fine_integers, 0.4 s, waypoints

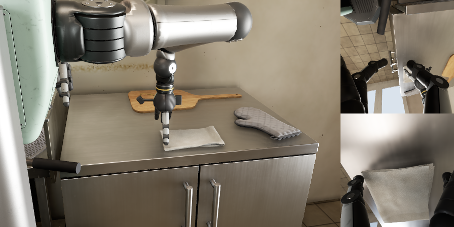R 430 -449 37, -1 -1 -100, 99 -14 0, 126, tips 0 -76 145, 23 103 129, 0 90 138, -23 103 129. L 290 -146 249, 12 -21 -97, 98 -16 16, 36, tips 0 28 145, 23 -102 130, 0 -26 147, -23 -103 129. Camera -601 -224 521, 91 -21 -37, -22 -97 2
43035,-44887,3691,23714,20602,-121,12610,0,-7600,14491,2303,10252,12931,0,9009,13787,-2303,10253,12909,29033,-14556,24863,22198,18651,-569,3617,0,2771,14481,2303,-10158,13016,0,-2616,14653,-2303,-10299,12883

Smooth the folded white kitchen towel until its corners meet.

42391,-44899,1296,23662,20675,-130,12610,0,-7583,14442,2303,10252,12944,0,9007,13754,-2303,10289,12867,29019,-14581,24865,22198,18651,-567,3623,0,2785,14476,2303,-10308,12871,0,-2626,14647,-2303,-10292,12890
